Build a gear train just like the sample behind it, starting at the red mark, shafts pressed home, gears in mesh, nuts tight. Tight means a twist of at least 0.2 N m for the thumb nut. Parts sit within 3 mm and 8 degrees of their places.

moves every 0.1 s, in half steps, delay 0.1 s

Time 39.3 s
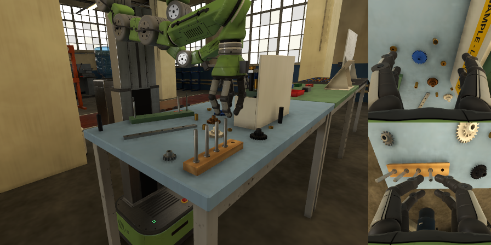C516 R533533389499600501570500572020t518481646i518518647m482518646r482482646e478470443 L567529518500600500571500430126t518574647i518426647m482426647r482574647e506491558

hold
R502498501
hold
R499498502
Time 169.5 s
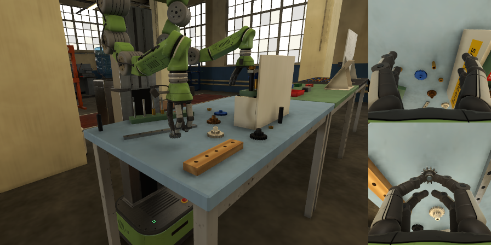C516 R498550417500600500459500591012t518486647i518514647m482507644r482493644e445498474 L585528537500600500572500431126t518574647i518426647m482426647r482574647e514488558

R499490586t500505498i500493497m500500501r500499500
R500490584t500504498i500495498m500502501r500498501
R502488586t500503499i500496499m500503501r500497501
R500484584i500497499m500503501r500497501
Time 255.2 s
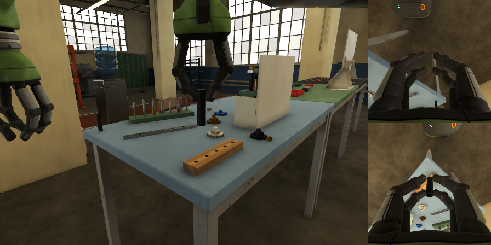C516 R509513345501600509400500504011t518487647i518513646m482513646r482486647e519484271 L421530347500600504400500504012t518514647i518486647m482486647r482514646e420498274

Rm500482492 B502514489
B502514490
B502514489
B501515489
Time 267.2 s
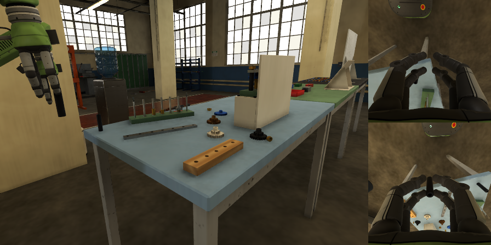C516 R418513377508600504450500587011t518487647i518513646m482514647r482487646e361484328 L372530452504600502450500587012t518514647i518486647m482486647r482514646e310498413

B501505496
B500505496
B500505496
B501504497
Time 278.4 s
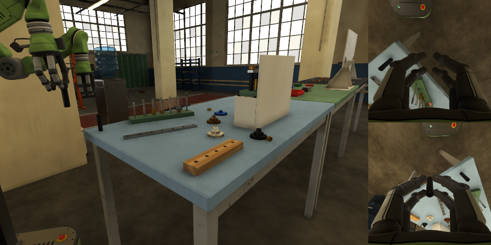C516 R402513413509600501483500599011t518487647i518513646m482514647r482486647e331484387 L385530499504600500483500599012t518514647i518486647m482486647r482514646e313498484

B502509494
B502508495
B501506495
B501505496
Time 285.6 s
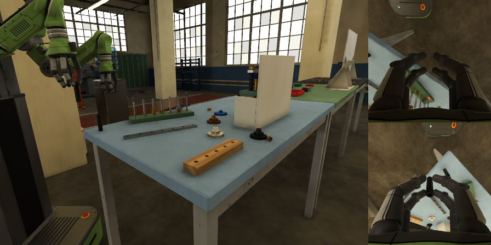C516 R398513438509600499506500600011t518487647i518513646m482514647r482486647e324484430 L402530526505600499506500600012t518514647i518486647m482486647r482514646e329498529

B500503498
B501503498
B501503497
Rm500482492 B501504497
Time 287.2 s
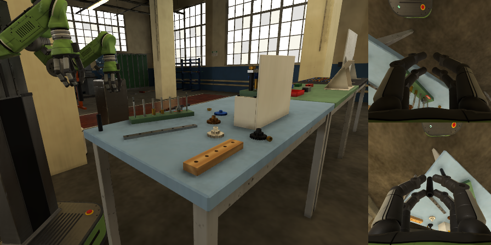C516 R398513443509600499511500599011t518487647i518513646m482514647r482486647e324484439 L406530531504600499511500599012t518514647i518486647m482486647r482514646e334498537

B502509494
B501510494
B501510493
B502511492
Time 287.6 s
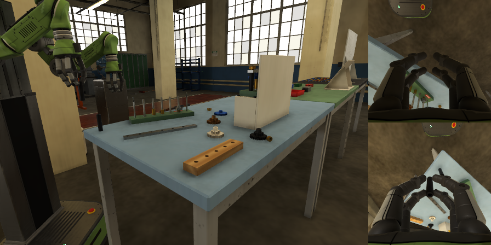C516 R399513446509600499513500599011t518487647i518513646m482514647r482486647e324484443 L408530534504600499513500599012t518514647i518486647m482486647r482514646e335498541

Rr500520490 B502511492
B502512492
B502512492
Rr500519491 B502512491
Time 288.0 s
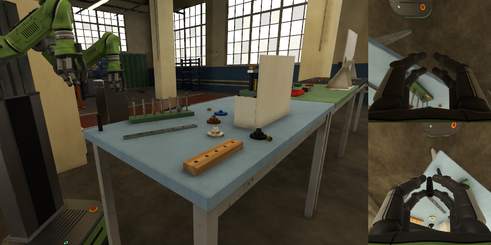C516 R399513449509600498516500599011t518487647i518513646m482514647r482487646e324484447 L411530536504600499515500599012t518514647i518486647m482486647r482514646e338498545

Rm500482492 B502512491
B502513491
B502513491
B502513491
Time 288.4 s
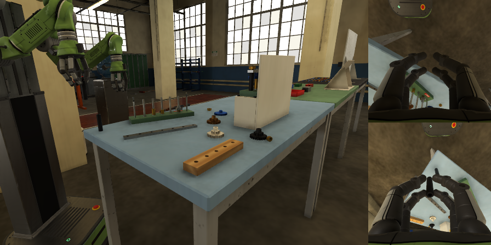C516 R399513452509600498518500598011t518487647i518513646m482514647r482487646e324484452 L413530539504600499518500598012t518514647i518486647m482486647r482514646e341498550

B502514490
B502515490
B502514490
Rr500519492 B502514490
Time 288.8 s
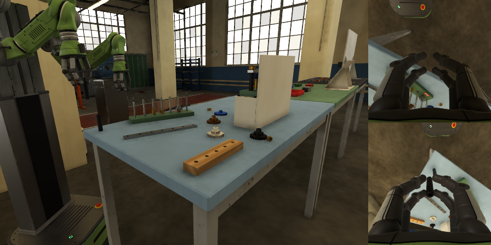C516 R399513455509600498521500598011t518487647i518513646m482514647r482487646e325484458 L416530542504600499521500598012t518514647i518486647m482486647r482514646e344498555

B503515490
B503516489
Rr500519492 B502516489
B502516489
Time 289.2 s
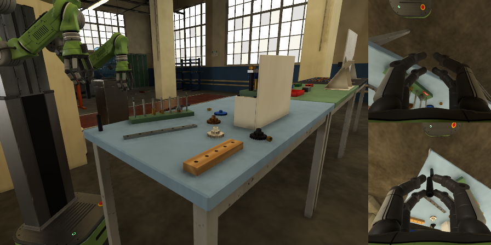C516 R400513458509600498524500597011t518487647i518513646m482514647r482487646e325484464 L419530544504600499524500597012t518514647i518486647m482486647r482514646e348498560

B503516489
B503516489
B502516489
B502516488
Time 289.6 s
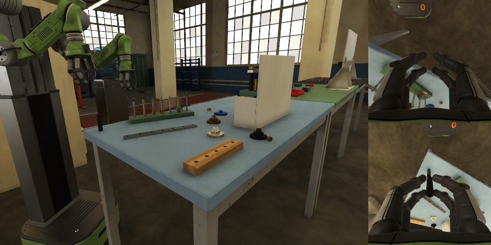C516 R401513462509600497527500596011t518487647i518513646m482514647r482487647e326484470 L423530548504600498527500596012t518514647i518486647m482486647r482514646e352498565

Rr500518492 B503516488
B503517488
B503517488
B503517488
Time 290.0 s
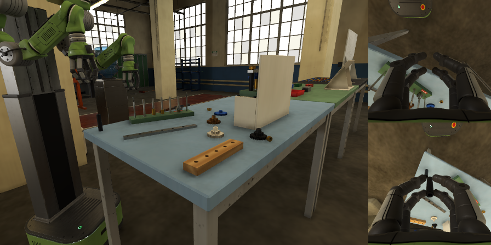C516 R401513466509600497531500595011t518487647i518513646m482514647r482487646e327484476 L426530550504600498530500595012t518514647i518486647m482486647r482514646e357498571

B503517488
B503518488
B503518488
Rm500481491 B503518488
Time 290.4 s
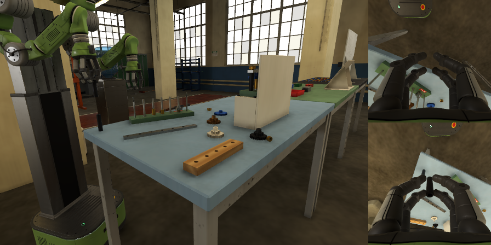C516 R403513470509600497534500594011t518487647i518513646m482514647r482487646e329484483 L431530553504600498534500594012t518514647i518486647m482486647r482514646e362498576

B503518487
B503518487
B503518488
B502518488
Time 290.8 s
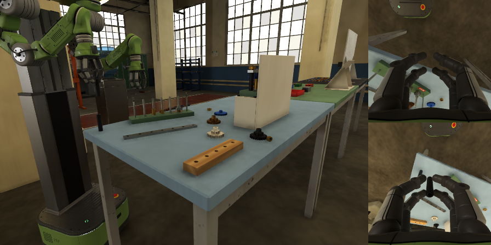C516 R404513474508600496538500593011t518487647i518513646m482514646r482486647e331484490 L435530556504600498537500593012t518514647i518486647m482486647r482514646e367498582

B502517487
B503517487
B503518488
B503519488
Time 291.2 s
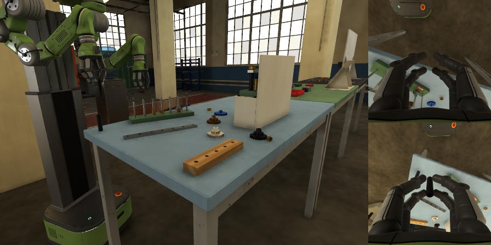C516 R405513478508600496541500591011t518487647i518513646m482514646r482486647e333484497 L440529559504600498541500591012t518514647i518486647m482486647r482514646e372498587

B503518487
B503518487
B503518488
B503518488
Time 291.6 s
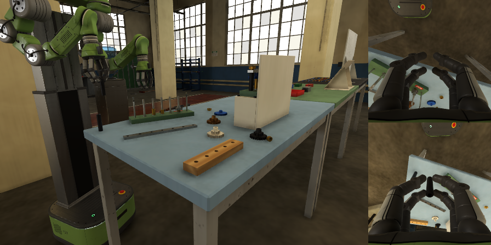C516 R407513482508600496544500590011t518487647i518513646m482514646r482486647e335484503 L444530562504600498544500590012t518514647i518486647m482486647r482514646e378498592

B503517488
Rm500482492 B503517488
B503517488
B503518487
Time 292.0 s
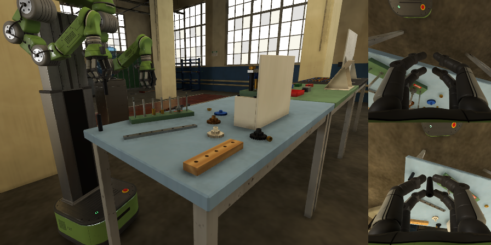C516 R408513486508600495548500588011t518487647i518513646m482514646r482486647e338484510 L449530564504600498548500588012t518514647i518486647m482486647r482514646e384498597

B503518487
B503517488
B502517489
B502517488
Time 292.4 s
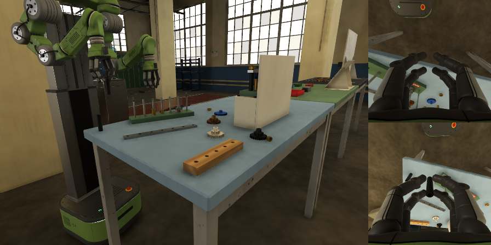C516 R410513489508600495551500586011t518487647i518513646m482514646r482486647e340484516 L453530566504600497551500586012t518514647i518486647m482486647r482514646e390498602

B503517488
B503516488
B503516489
B502516489
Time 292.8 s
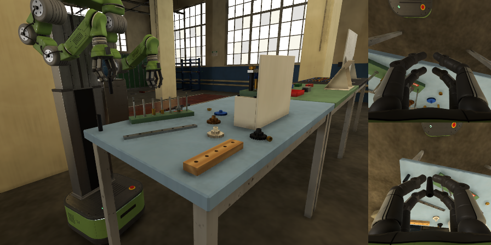C516 R412513493508600495554500584011t518487647i518513646m482514646r482486647e343484522 L458530568504600497554500584012t518514647i518486647m482486647r482514646e396498606

B502516489
B502516489
B503516489
B503515489
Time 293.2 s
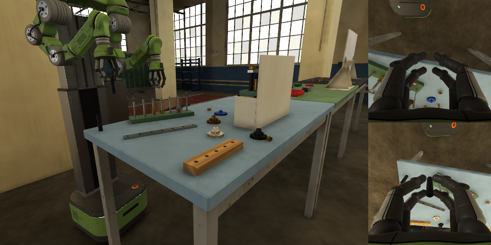C516 R414513496508600495557500582011t518487647i518513646m482514646r482486647e346484528 L462530570504600497557500582012t518514647i518486647m482486647r482514646e401498610

B503515490
B502515490
B502515490
B502514490
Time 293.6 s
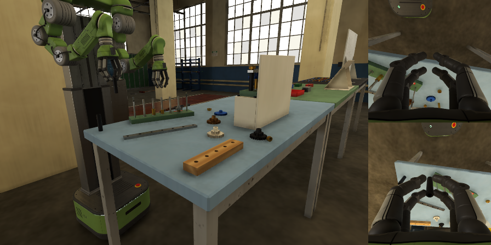C516 R416513499507600494560500580011t518487647i518513646m482514646r482486647e349484533 L467530571503600497559500580012t518514647i518486647m482486647r482514646e407498613

B502513490
B502513491
B502513491
B502513491
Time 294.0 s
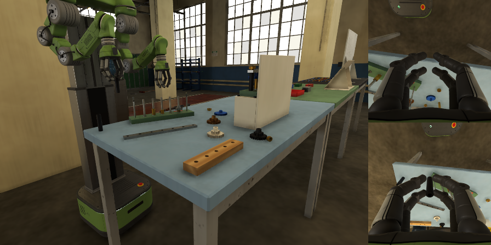C516 R417513502507600494562500579011t518487647i518513646m482514646r482486647e351484537 L470530573503600497562500579012t518514647i518486647m482486647r482514646e411498616

B502513491
B502513491
B502512492
B502511492
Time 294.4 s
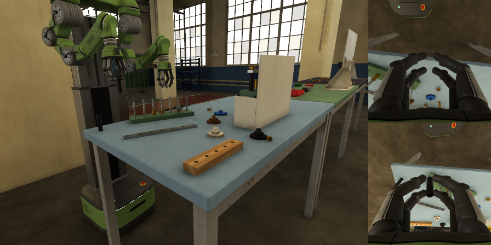C516 R419513505507600494564500577011t518487647i518513646m482514646r482486647e354484541 L474530574503600497564500577012t518514647i518486647m482486647r482514646e416498618

B502511492
B502511492
B502510493
B501510493
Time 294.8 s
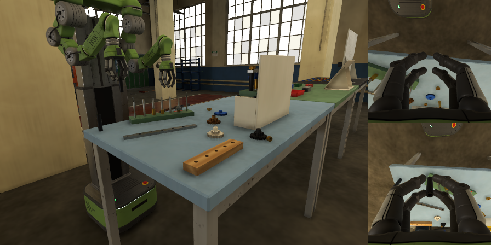C516 R421513507507600494566500575011t518487647i518513646m482514646r482486647e356484545 L477530574503600497566500576012t518514647i518486647m482486647r482514646e420498620

B501509494
B501509494
B502509494
B502509494
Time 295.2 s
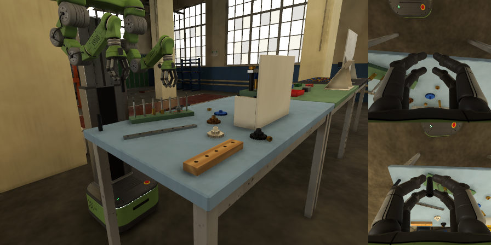C516 R422513508507600494567500574011t518487647i518513646m482514646r482486647e358484548 L479530575503600497567500574012t518514647i518486647m482486647r482514646e424498622

B501508494
B501507495
B501507495
B501507496
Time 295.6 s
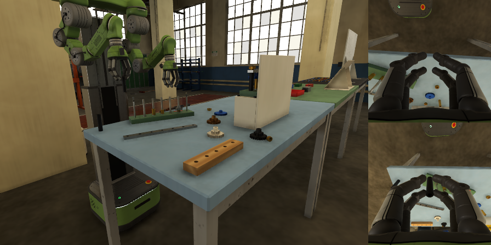C516 R423513510507600494568500573011t518487647i518513646m482514646r482486647e360484550 L482530576503600497568500573012t518514647i518486647m482486647r482514646e427498623

B501506496
B501505496
B501505496
B501505497
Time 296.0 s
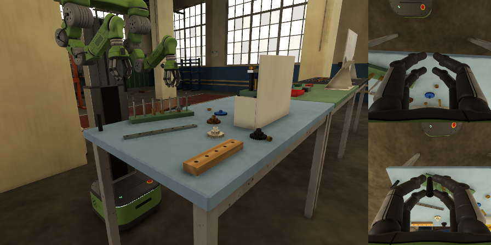C516 R424513511507600494569500572011t518487647i518513646m482514646r482486647e362484552 L484530576503600497569500572012t518514647i518486647m482486647r482514646e429498624

B501505497
Rm500481493 B500504497
B500503497
B500503498
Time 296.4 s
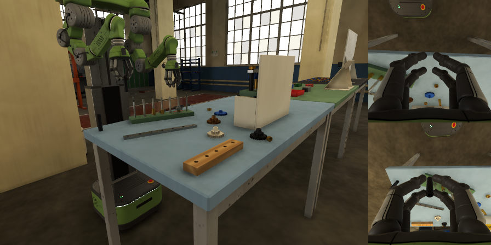C516 R425513511506600493570500572011t518487647i518513646m482514647r482487646e362484553 L485530576503600497570500572012t518514647i518486647m482486647r482514646e430498625

Rm500481492
B501502499
hold
B500501499
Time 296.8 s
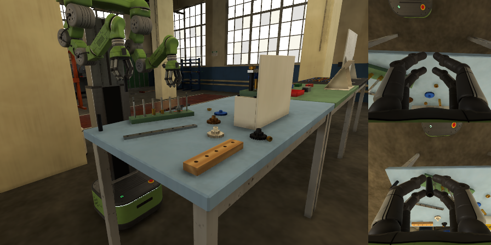C516 R425513512507600493570500571011t518487647i518513646m482514647r482486647e363484554 L485530576503600497570500572012t518514647i518486647m482486647r482514646e431498625

Rm500481491
hold
hold
hold
